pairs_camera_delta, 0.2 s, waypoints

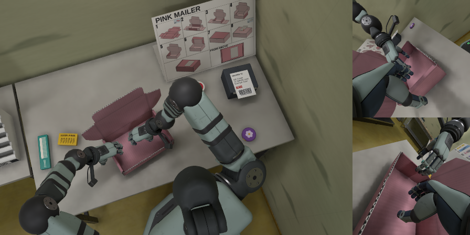R -132 92 1335, 0 32 95, -98 17 -6, 46, tips 13 10 104, 17 69 105, 4 68 105, -11 69 102. L -241 150 1280, -2 32 95, -81 55 -20, 61, tips 13 -3 104, 18 -76 105, 3 -76 105, -10 -76 102. Base. Camera 2143, 0 -33 -95

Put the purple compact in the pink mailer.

R: position x=-1 y=+6 z=+19 rotation rx=-0.3 ry=+0.0 rz=-0.7 grip=-1 thumb thumb_x=+0 thumb_y=+0 thumb_z=+0 index index_x=+0 index_y=+0 index_z=+0 middle middle_x=-1 middle_y=-1 middle_z=-1 ring ring_x=+0 ring_y=+0 ring_z=+0 | L: position x=+3 y=+7 z=+23 rotation rx=-0.8 ry=-0.5 rz=+1.5 grip=+1 thumb thumb_x=+0 thumb_y=+0 thumb_z=+0 index index_x=+0 index_y=+0 index_z=+0 middle middle_x=+0 middle_y=-1 middle_z=+0 ring ring_x=+0 ring_y=-1 ring_z=+0 | base forward=-1 left=+0 turn_left=+0.0
